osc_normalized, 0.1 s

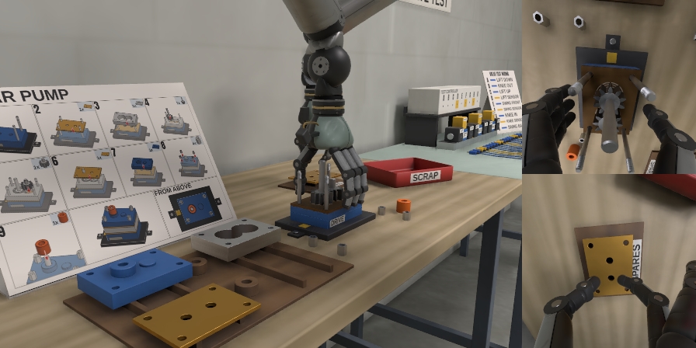R 644 -238 70, 0 1 -100, -100 1 0, 24, tips 0 -22 145, 23 103 129, 0 20 147, -23 102 129. L 447 7 62, 0 0 -100, 100 -1 0, 102, tips 0 61 145, 23 -59 147, 0 -59 147, -23 -59 147. Base. Camera -32 738 287, 65 -73 -21, -75 -66 -1

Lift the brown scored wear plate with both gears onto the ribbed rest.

[0.000, 0.000, 0.000, 0.000, 0.000, 0.000, 0.61, 0.000, 0.000, 0.000, 0.000, 0.000, 0.000, 0.000, 0.000, 0.000, 0.000, 0.000, 0.000, 0.001, -0.004, -0.018, 0.000, 0.000, 0.000, -0.63, 0.000, 0.000, 0.000, 0.000, 0.000, 0.000, 0.000, 0.000, 0.000, 0.000, 0.000, 0.000, 0.000, 0.000, 0.000]
